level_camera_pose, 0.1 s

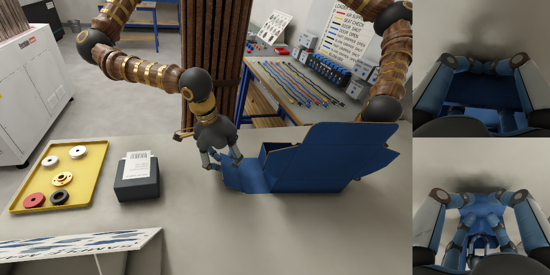R 89 475 450, 36 93 1, 63 -26 74, 40, tips 0 -30 179, 30 0 179, 0 30 179, -30 0 179. L 478 538 462, 0 100 6, 78 4 -63, 10, tips 0 16 170, 12 6 168, -2 -14 169, -13 -4 169. Base. Camera 549, 4 64 76, 100 -6 0
R522619363536593501563474574040t500500500i500500500m500500500r500500500 L619635366500600506578504437010t500500500i500500500m500500500r500500500 B500500500

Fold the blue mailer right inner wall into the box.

R521627363539592502562473574044t500498500i502500500m500502500r498500500 L619637366500600507578505437000t500495498i492494496m501510494r510504494
